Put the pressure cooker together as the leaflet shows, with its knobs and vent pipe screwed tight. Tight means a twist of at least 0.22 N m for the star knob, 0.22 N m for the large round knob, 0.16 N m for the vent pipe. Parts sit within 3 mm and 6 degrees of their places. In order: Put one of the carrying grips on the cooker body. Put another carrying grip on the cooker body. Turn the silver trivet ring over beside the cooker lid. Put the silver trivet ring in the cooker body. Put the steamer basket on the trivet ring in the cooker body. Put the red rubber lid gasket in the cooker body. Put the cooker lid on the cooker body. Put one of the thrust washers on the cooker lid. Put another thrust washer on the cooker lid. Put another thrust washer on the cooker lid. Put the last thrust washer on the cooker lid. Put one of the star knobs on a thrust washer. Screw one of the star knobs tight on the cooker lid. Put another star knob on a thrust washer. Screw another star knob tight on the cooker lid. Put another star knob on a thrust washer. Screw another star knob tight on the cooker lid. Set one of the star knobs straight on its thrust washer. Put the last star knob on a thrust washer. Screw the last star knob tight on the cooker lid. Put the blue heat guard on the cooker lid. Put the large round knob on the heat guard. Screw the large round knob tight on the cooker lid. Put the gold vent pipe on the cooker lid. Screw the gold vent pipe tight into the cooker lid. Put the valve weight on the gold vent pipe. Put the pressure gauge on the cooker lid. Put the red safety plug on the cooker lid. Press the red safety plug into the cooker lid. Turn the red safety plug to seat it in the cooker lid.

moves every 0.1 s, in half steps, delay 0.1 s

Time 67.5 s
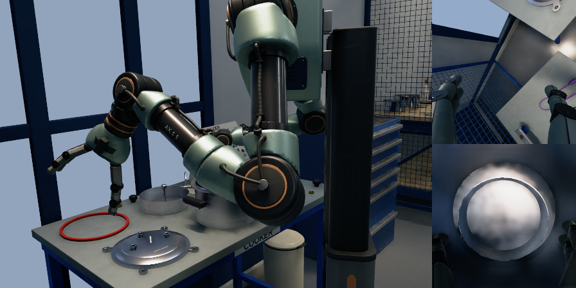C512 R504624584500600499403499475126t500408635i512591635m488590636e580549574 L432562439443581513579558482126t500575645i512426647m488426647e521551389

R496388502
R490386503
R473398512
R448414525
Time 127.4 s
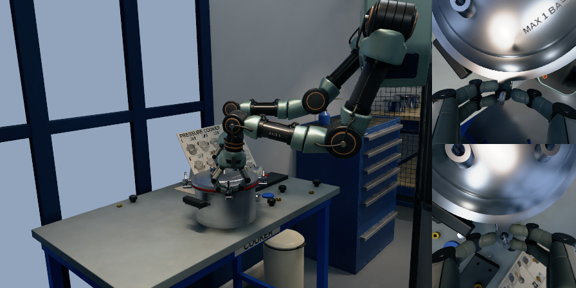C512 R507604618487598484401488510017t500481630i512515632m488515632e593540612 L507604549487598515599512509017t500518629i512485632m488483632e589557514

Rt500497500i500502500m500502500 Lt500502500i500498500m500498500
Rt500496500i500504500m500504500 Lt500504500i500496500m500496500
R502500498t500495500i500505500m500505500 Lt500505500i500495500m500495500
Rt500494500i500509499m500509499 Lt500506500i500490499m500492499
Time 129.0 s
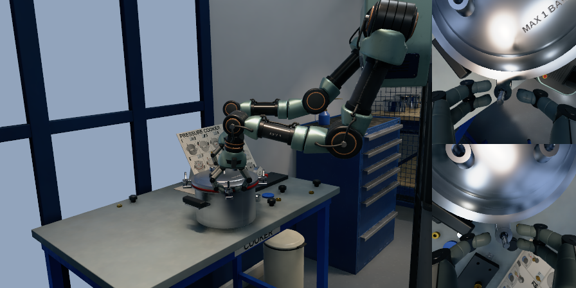C512 R507604618486598484401488510035t500473630i512525631m488525631e593540612 L507604548487598515599512509034t500526629i512475630m488475631e590557514

R506462503 L502464496
R505454507 L503452492
R503454508 L503452492
R501462508 L503460492
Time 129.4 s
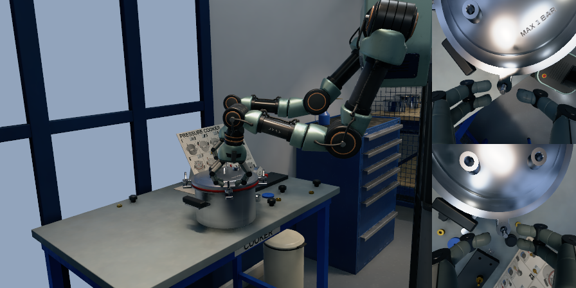C512 R508597619486598484401488510035t500473630i512525631m488525631e594541611 L507597548487598515599512509034t500526629i512475630m488475631e589556514

R502478504 L500476496
R502490502 L500490498
hold
hold
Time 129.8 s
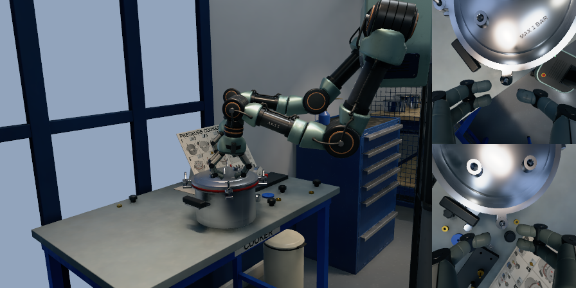C512 R508592620486598484401488510035t500473630i512525631m488525631e593540612 L507592547487598515599512509034t500526629i512475630m488475631e588556514

hold
hold
R514488503498510498500 L505480494
R529484511499526494500 L509458485500502502500
R550498521497554490500 L520442460499510514500
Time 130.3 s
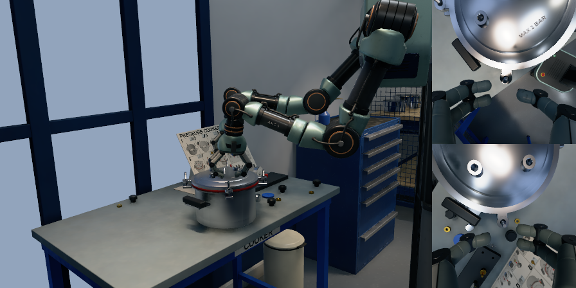C512 R509591620487598484402489515035t500473630i512525631m488525631e593541612 L507590546487598515599512509034t500526629i512475630m488475631e588556514

R568520528495576486500 L534438437500518526500
R574526529495588486500 L538438429497524536500
R570524526495592486500 L536442431494526542500
R562524524495594486500 L534448435492526541500
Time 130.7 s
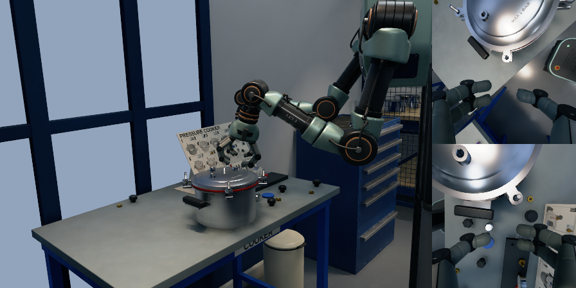C512 R523595626488599488424499565035t500473630i512525631m488525631e603548612 L513577533469594516595532496034t500526629i512475630m488475631e596560504

R556524525497596486500 L532450437490526539500
R552522523497594486500 L529452440491522533500
R552522521497594488500 L527454444494516526500
R556522521499594488500 L524464456497508516500
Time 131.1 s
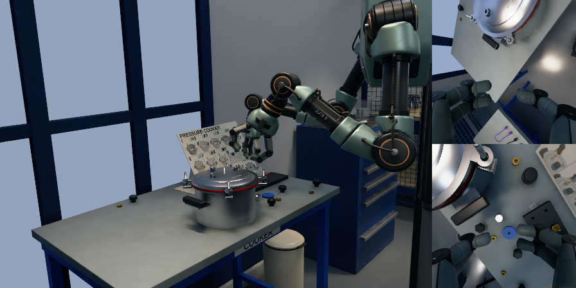C512 R534600630492599492483506598035t500473630i512525631m488525631e612553613 L519567520448584518581555478034t500526629i512475630m488475631e608559480

R559522519501596488500 L519476472497504508500
R558522521501594490500 L511488489
R562524526501596492500 L504494498500500500500
R564526528503596492500
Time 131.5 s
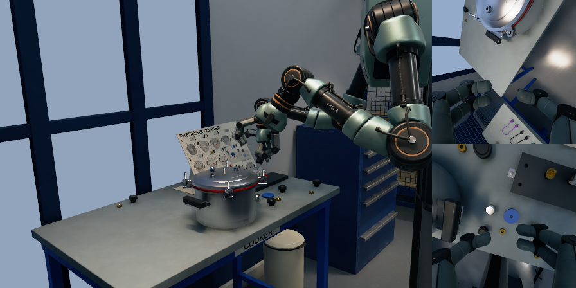C512 R546605634496600497549505587035t500473630i512525631m488525631e622557614 L522563515444581518577559475034t500526629i512475630m488475631e608551459

R568530530503594492500
R570530528503580494500
R566526526502562496500
R554520521502538498500
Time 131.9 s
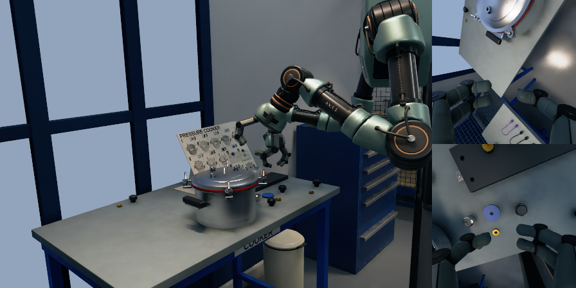C512 R559611640500600500591500542035t500473630i512525631m488525631e634560617 L522563515444581518577558475034t500526629i512475630m488475631e607551458

R539514516502518500500
R521506508
hold
hold
